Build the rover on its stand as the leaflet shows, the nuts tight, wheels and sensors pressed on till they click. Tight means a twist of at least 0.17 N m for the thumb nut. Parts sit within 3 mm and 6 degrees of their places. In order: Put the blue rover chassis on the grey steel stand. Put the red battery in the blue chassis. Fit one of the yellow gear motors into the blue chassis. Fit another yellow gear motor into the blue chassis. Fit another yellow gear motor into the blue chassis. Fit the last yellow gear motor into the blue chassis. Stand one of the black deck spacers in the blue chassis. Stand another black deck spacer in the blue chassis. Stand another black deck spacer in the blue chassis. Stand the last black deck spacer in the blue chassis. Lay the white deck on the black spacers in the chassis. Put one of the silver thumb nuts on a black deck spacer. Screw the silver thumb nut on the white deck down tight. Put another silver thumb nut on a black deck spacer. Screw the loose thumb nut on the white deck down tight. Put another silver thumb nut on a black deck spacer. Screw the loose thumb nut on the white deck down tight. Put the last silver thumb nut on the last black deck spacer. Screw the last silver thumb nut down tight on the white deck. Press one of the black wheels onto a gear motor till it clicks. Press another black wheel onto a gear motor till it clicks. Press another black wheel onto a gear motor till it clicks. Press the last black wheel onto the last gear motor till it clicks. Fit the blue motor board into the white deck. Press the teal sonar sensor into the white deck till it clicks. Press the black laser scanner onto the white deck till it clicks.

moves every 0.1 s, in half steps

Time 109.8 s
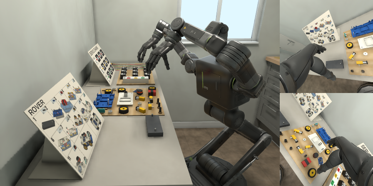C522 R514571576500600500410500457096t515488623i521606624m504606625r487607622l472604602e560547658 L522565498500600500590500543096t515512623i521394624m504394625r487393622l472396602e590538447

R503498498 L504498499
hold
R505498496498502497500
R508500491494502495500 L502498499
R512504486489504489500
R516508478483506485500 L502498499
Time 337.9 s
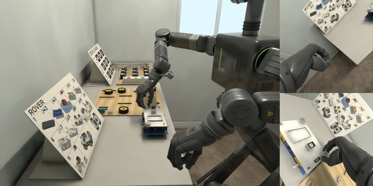C522 R507613495501600499408501460016t515531624i524561625m506562626r490543556l478542551e535539581 L530596364500600500597500477005t515463624i524444625m506443625r490460566l478461560e630540342

R504498502501628502500e439528391
R504498502503630500500
R504498502503632500500e452530383
R504498502503616500500e465506393
R506498501504592499500e476476413
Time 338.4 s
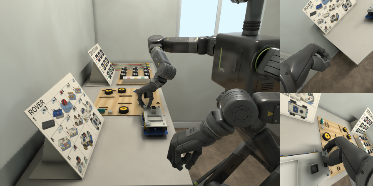C522 R507613495500600498416501555016t515531624i524561625m506562625r490543556l478542551e523544556 L530596364500600500597500477005t515463624i524444625m506443625r490460566l478461560e630540342

R506496501504560499500e485464438
R506496501503530500500
hold
hold
R504498502
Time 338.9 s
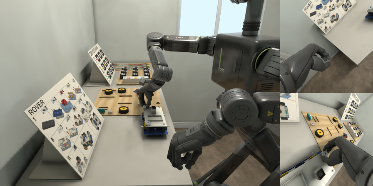C522 R507613495499600499442500581016t516531624i524561625m506562625r490543556l478542551e521540548 L530596364500600500597500477005t515463624i524444625m506443625r490460566l478461560e630540342

Rt500508497i499494498m500493497
Rt500503499i500498499m500498499
R504496502t500499500i500501500m500501500
Rt500499500i500502500m500501500
R504494502500494500500t500498500i500502500m500502500
R504492502500474500500t500497500i500502500m500502500
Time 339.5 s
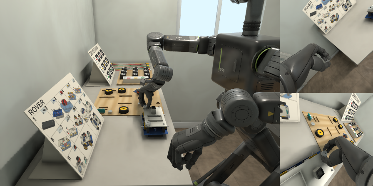C522 R507613495500600500441500581020t516529624i524565625m506564626r490543556l478542551e521540548 L530596364500600500597500477005t515463624i524444625m506443625r490460566l478461560e630540342

R501492502500448500500t500495501i499505500m500506500r500499501l500499501
R500492503500414500500i499505500r500497503e516468556
R501492504500388500500r500498506l501498505e527464580
R502492506500372500500i500501500l501499504e541464605
R504498505500370500500r500500503e551476612
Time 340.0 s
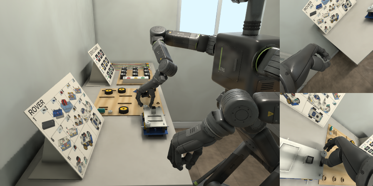C522 R507611495501600500400501508031t516524625i524570626m506570626r490540562l478540555e526533564 L531596364500600500597500477005t515463624i524444625m506443625r490460566l478461560e629539342

R502496503498370501500r500500502l500500502
R502498503498376501500r500500502e558480592
R500496503498392501500t499500500r500500502l500500502
R498496501498410501500r500500502e527458525
R498498501499422498500r500500502l500500502
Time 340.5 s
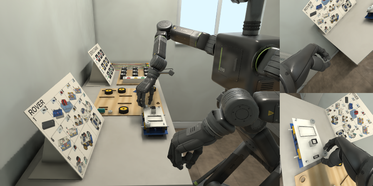C522 R508611495500600501435501424031t515524625i524570625m506570626r490540565l478540558e537527582 L531596364500600500597500477005t515463624i524444625m506443625r490460566l478461560e630539342

R498498501499432498500
R497498502498448501500l501500501
R495498504498462501500l501500501e496464475
R497498502498466501500
R498498501500466500500
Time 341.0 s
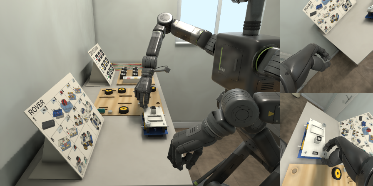C522 R507611495500600500467500406031t515524625i524570625m506570626r490540566l479539559e537516576 L531596364500600500597500477005t515463624i524444625m506443625r490460566l478461560e630539342

R501498502500466500500e504570538
R502498503500466500500
R501500504500464500500e502570526
R498498501500446500500e494578512
R500500503500424500500
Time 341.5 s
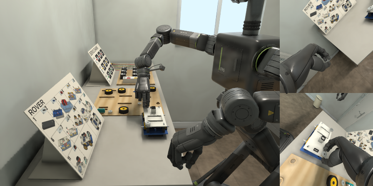C522 R507611496500600501506501400031t515524625i524570625m506570626r490540566l479539560e537533583 L531596364500600500597500477005t515463624i524444625m506443625r490460566l478461560e630539342

R501500502499404498500
R499496498498388501500
R499500498500378500500e448524409
R499500498500372500500
R499498498500370500500e453504390
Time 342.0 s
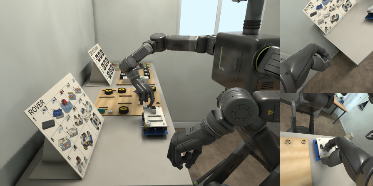C522 R507611495500600499587500451031t515524625i524570625m506570626r490540566l479539560e527543567 L530595364500600500597500477005t515463624i524444625m506443625r490460566l478461560e630538342

R503502500503368500500e461498391
R501498502504368502500e470482392
R501500502502370503500
R500506503502376503500t500505500i500496500m500496500e488482426
R500508503502396503500t500507500i500495500m500494500
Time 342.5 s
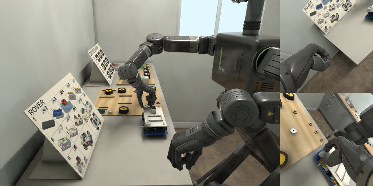C522 R507612495500600499584500554026t515526625i524568626m506568626r490540566l479539560e521541545 L531596364500600500597500477005t515463624i524444625m506443625r490460566l478461560e630539342

R500506503504424502500i500495500m500494500
R500504503501460502500t500506500i500494500m500494500
R500502503501484502500t500500499i500494500m500494500
Ri500499499m500494499
R500498503501506502500t501504499i500497499m500499499
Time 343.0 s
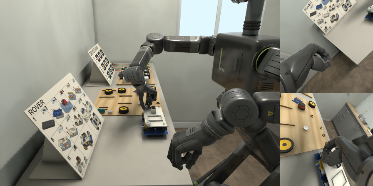C522 R507613495500600500567500574018t514528624i524563625m506560626r490540566l479539560e520540540 L531596364500600500597500477005t515463624i524444625m506443625r490460566l478461560e629539342

R500498503500528500500t501512498i499496499m500498499r500500499l500500499e500500503
R500500503500556500500t502516497i499494499m500496498r500500497l500500497
R501500504498590501500t502514497
R502500506498614501500t503514496i499493498m500494497r500500497l501500497e508512560
R502500506499628498500t503515495i499492497r500500497l501501498
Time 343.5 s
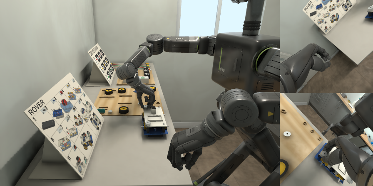C522 R507613495499600500599501517015t513531625i524562626m506560625r490540562l479540556e521542547 L530596364500600500597500477005t515463624i524444625m506443625r490460566l478461560e630539342

R502500506499630498500t504517495m500494497l501501498e522504591
R503500508500632500500r500500497l500500498
R503498508500632500500i498493498l500500498e542496614
R505500506497632500500t506516495r500501497l500500498e549488609
R505500506497628500500e553480598
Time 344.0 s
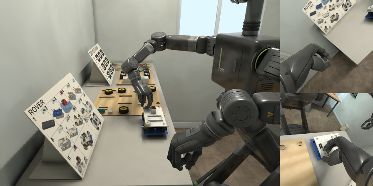C522 R506613495499600501558501419015t512531624i524562625m507561625r490540558l479540553e529542571 L530596364500600500597500477005t515463624i524444625m506443625r490460566l478461560e630540342

R506498505497612500500t507516495l500501498e548474579 Le500498500
R506500505497596500500m499493497r500501499e540470558
R508500504500586500500e528462536 Le500508500
R508498504500574500500e519454518
R507500502497562500500i498490497r499501499e511450504
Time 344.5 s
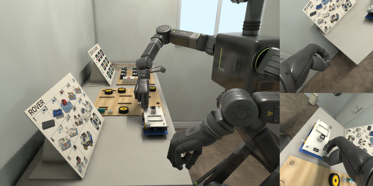C522 R506613496499600501486501401015t514532624i524563626m506561625r490541557l478541551e537533583 L530596364500600500597500477005t515463624i524444625m506443625r490460566l478461560e630540342

R508500501497554500500e508466504
R508500501500552500500e507496510
R510500500500554500500e509532518
R510500500500562500500e507550520 Le498500501
R508500501499572498500
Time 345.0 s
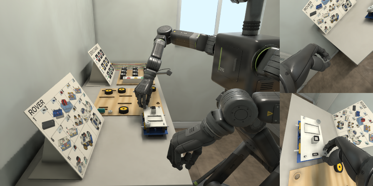C522 R507613496500600501441500419015t514532624i523564626m505561625r490542556l478541551e539534586 L530596364500600500597500477005t515463624i524444625m506443625r490460566l478461560e630539342

R507498500500580500500
R507500500498592501500
R508500497498606501500e457530445
R505500496498618501500e443528413
R505498496500626500500
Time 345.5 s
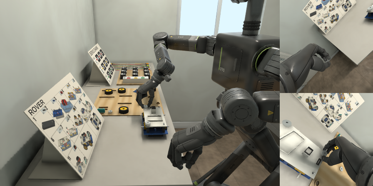C522 R507613496500600500402500482015t515532624i523564626m506560625r490542556l478541551e532543577 L531596364500600500597500477005t515463624i524444625m506443625r490460566l478461560e630539342

R505498496500630500500e444534384
R502500496502630499500t503515496i499489497m500494498r500501499e452520378
R502498496503614500500e463492392
R502498499503592500500e474466411
R502498499501558502500e486464445
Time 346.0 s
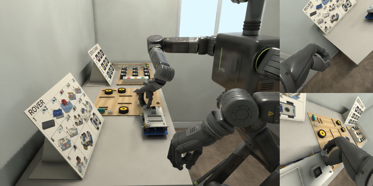C522 R507613495500600500432500573015t515532624i524563626m506560625r490543556l478541551e522544552 L531596364500600500597500477005t515463624i524444625m506443625r490460566l478461560e630539342

R500498500
R500498500500508500500
hold
hold
Rt502511497i498492498m500496498e499488496
